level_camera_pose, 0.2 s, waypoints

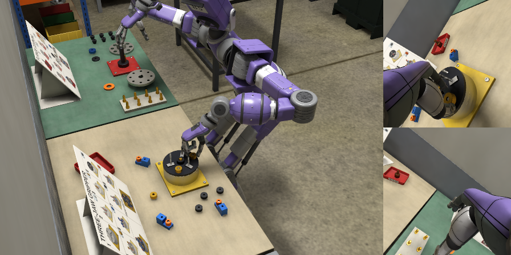R -266 880 1647, 0 100 0, -90 0 -43, 96, tips 15 -12 123, 21 106 124, 4 106 125, -13 107 122. L -20 1119 1196, 1 97 -25, 100 -1 2, 10, tips 15 -29 124, 16 -65 125, 7 -44 64, -10 -42 57. Base. Camera 1211, -1 64 77, 100 2 0
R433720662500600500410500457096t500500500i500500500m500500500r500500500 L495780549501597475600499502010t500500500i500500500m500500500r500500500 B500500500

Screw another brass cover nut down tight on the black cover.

L495780549492597477594499465000t502480493i502521493m500499498r500499499
